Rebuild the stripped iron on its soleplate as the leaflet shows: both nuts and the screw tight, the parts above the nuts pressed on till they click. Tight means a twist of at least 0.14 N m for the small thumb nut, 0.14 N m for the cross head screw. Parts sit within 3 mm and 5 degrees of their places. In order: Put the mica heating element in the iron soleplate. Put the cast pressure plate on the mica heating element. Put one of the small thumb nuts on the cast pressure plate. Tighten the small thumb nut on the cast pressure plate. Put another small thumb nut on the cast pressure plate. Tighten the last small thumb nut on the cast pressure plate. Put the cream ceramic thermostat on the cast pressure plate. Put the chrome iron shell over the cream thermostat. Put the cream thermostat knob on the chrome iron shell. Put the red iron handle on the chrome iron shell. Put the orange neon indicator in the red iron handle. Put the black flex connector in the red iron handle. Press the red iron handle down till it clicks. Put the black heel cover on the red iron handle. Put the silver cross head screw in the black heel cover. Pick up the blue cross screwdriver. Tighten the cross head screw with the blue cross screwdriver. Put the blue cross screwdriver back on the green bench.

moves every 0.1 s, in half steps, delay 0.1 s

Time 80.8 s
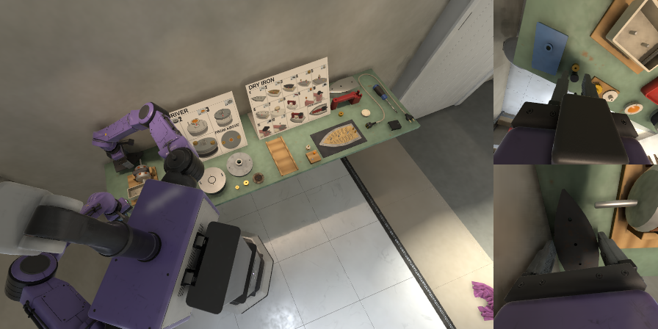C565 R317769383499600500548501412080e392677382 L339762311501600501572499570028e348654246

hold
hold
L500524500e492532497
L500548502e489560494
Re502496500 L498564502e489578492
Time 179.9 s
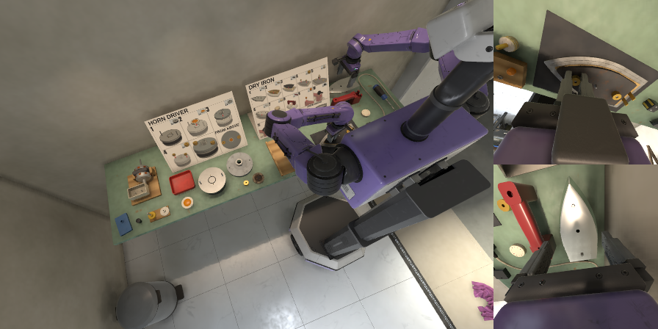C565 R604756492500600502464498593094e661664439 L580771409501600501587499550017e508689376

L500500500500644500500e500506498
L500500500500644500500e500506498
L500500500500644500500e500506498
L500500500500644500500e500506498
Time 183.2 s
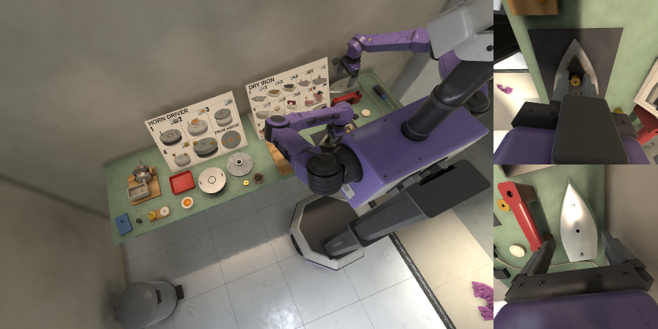C565 R604756492500600502464498593094e661664439 L580771408500600501478499597027e507693374

L498500498500360500500e498500500
L498498500500356500500e500498500
L500500498500356500500e500500500
L500500500500356500500e502496502
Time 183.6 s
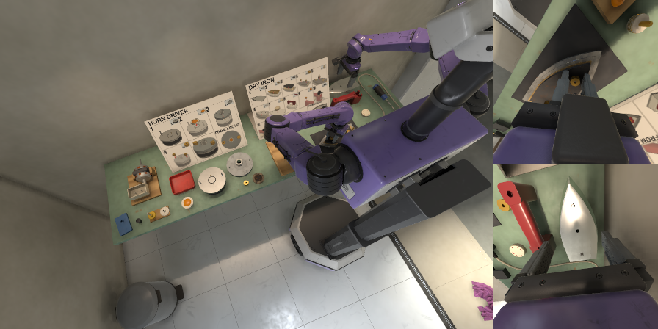C565 R604756492500600502464498593094e661664439 L580771408499600500413499549027e507693374

L500500500500356500500e502498502
L500500500500356500500e502496502
L500500500500354500500e502496502
L500500500500354500500e502496502
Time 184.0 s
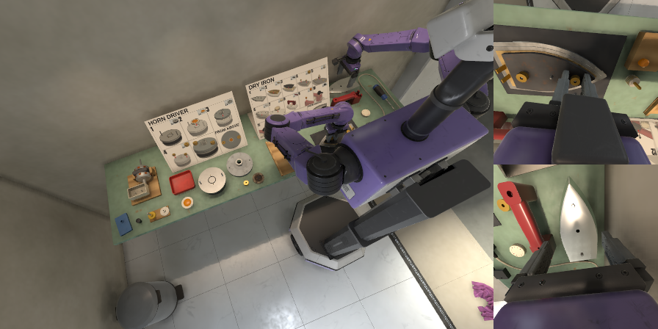C565 R604756492500600502464498593094e661664439 L580771407500600500403500474027e507692374

L500500500500354500500e502498502
L500500500500356500500
L500500498500356500500e501494504
L500498500500356500500e502496502
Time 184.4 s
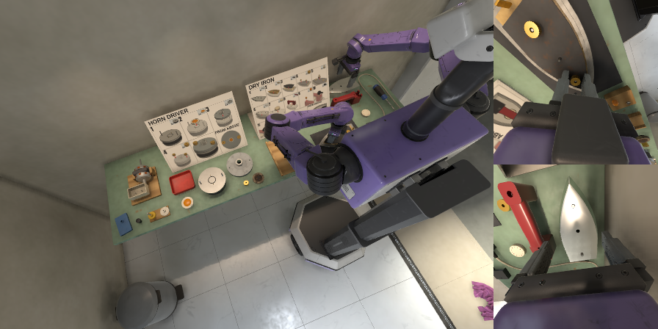C565 R604756492500600502464498593094e661664439 L581771408500600500460500408027e507692375

L500498500500356500500e502500500
L500500500500356500500e502498502
L500500498500356500500e502498502
L500500500500354500500
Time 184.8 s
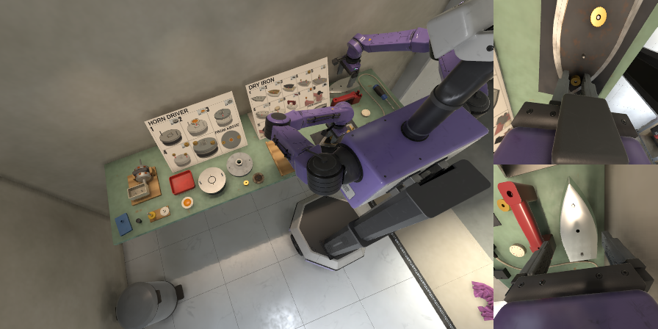C565 R604756492500600502464498593094e661664439 L581771408500600500555500417027e508691375

L500500500500354500500e500494502
L500500500500356500500
L500500498500356498500e498498500
L500500500500356498500e496496499
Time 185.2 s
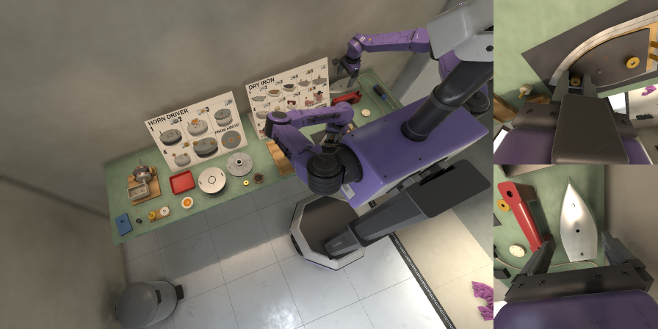C565 R604756492500600502464498593094e661664439 L581771409500600500598500480027e508690376

L500500500500354498500e498500500
L498500500500382500500
L500500500500430500500
L500500498500472500500
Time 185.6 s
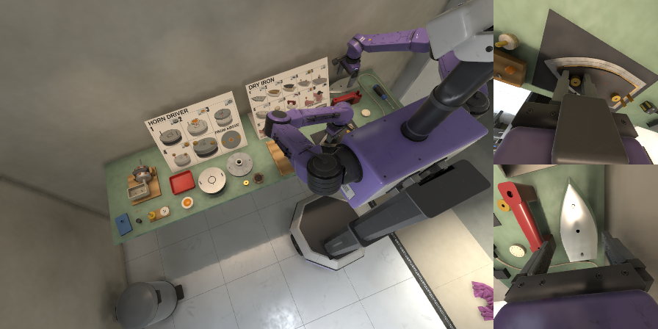C565 R604756492500600502464498593094e661664439 L580771409500600501575499566027e508689376

hold
hold
hold
L500500500500502500493
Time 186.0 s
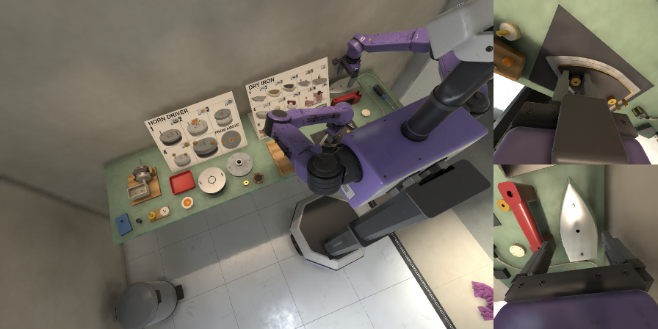C565 R604756492500600502464498593094e661664439 L580771408500600501571499571027e508688376

hold
L500500500500500500493
hold
L500500500500500500493
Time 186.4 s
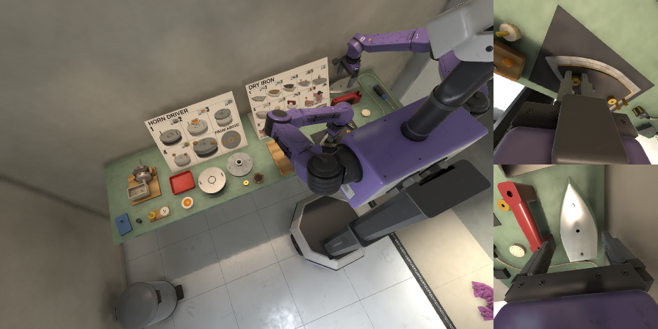C565 R604756492500600502464498593094e661664439 L580771409500600501571499570017e508688376

hold
L500498500500526500500e499506496
L498498500500574500500
L498498500500618500500e499508496
L498498500500640500500e498506498
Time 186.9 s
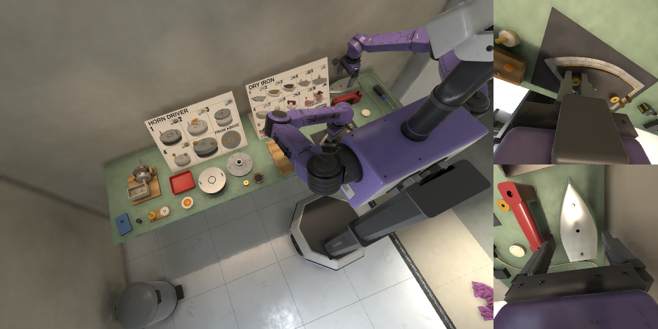C565 R604756492500600502464498593094e661664439 L580771409500600501577499564016e508689376

L500498500500644500500e499510496
L500498500500644500500
L500500500500646500500e500504498
L500500500500646500500e500506498
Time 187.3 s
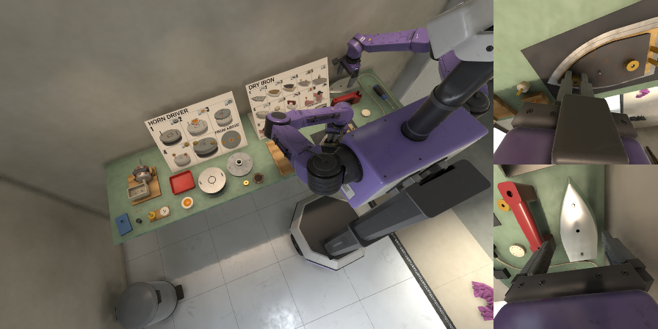C565 R604756492500600502464498593094e661664439 L581771408501600500597499475016e508690375

L500500500500646500500e499508496
L500500500500646500500e500506498
L500500500502646500500e500504498
L500500500502646500500e500504498
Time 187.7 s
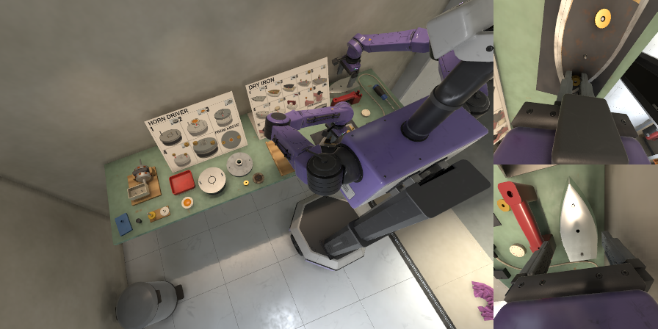C565 R604756492500600502464498593094e661664439 L581771408501600499551499414016e508691375

L500500500500644500500e500504498
L500500500500644500500e500504498
L500498500500644500500e500504498
L500498500500646500500e500504498
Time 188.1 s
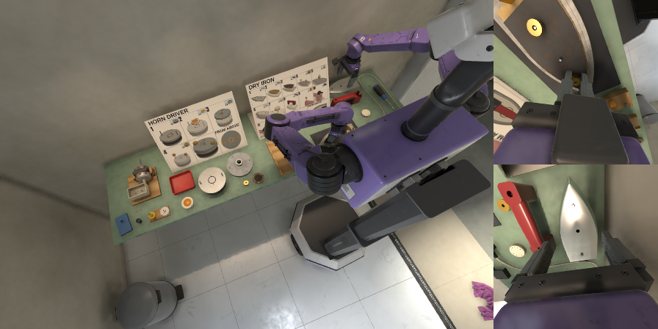C565 R604756492500600502464498593094e661664439 L581771407500600499455499411016e508692375

L500500500500646500500e498504498
L500500500500646500500e498504498
L500500500500646500500e498504498
L500500500500646500500e498504498
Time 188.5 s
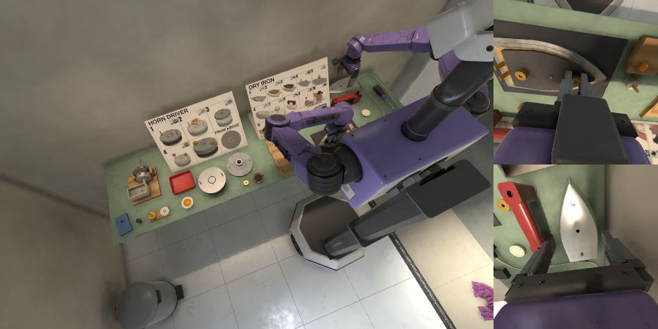C565 R604756492500600502464498593094e661664439 L580771407499600500402499479016e508692374

L500500500500620500500
L498500498500572500500
hold
L498500500500508500500
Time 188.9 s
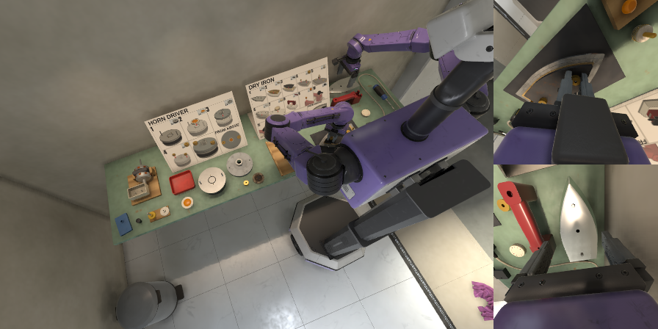C565 R604756492500600502464498593094e661664439 L580771408499600500413499550017e508693374

hold
hold
hold
L498500500500548500500e499506496
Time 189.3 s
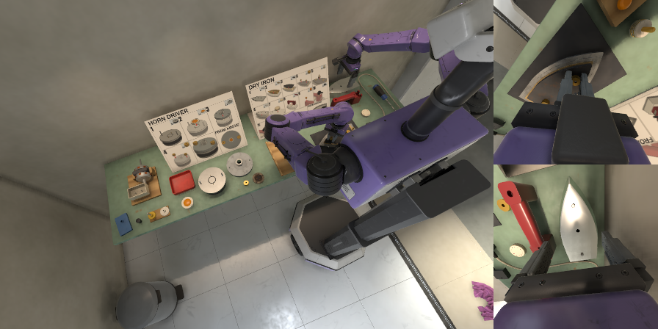C565 R604756492500600502464498593094e661664439 L580771408499600500415499553016e507692374

L498500500500590500500
L498500500500586500500
hold
hold
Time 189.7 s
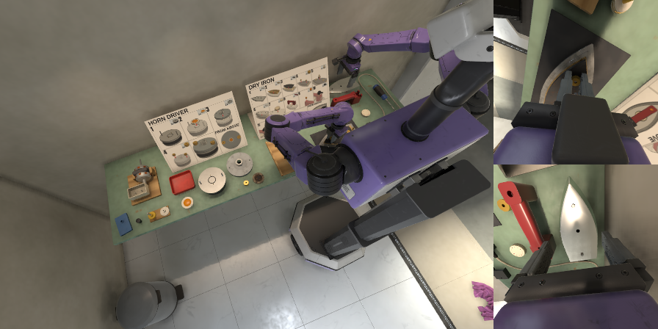C565 R604756492500600502464498593094e661664439 L579771408500600500443499582017e507693374

hold
hold
L500500500502548500500e499508496
L500500500502588500500
